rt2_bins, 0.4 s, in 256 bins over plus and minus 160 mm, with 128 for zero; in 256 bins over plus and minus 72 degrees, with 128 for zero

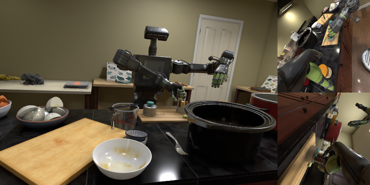R 469 67 78, 90 -11 -42, 12 99 0, 16, tips 15 25 125, 15 67 126, 7 44 69, -10 42 62, -22 39 56. L 378 358 171, 0 0 -100, -64 77 0, 96, tips 15 12 123, 21 -106 124, 4 -106 125, -13 -107 122, -28 -104 102. Base. Camera 1348 -400 325, -95 23 -22, 21 97 8

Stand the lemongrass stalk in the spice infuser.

0 129 127 133 128 128 128 216 127 128 128 128 128 128 127 128 130 128 128 130 128 128 130 128 128 128 128 128 128 0 128 128 128 128 128 128 128 128 128 128 128 128 128 128 128 128 128 128
